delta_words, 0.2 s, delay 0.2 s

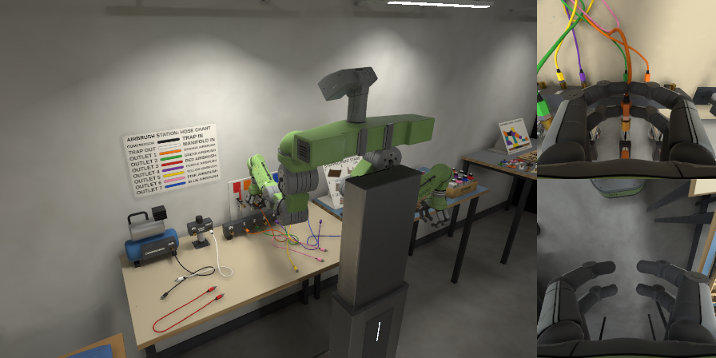R 741 787 1288, 0 100 0, -41 0 91, 25, tips 18 -21 131, 18 21 130, -18 21 131, -18 -21 131. L -75 798 1505, 0 100 -1, -88 0 -48, 0, tips 19 8 131, 18 -5 130, -18 -12 130, -18 12 130. Base. Camera 982, -1 39 92, 100 3 0

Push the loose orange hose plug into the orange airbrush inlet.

R left 1 away 1 tipaway 0 close 1t500500500i500501500m500500500r500499500 L left 5 up 2 away 8 tipaway 0 open 1t500482487i500526478m500525482r500475482 B500500500
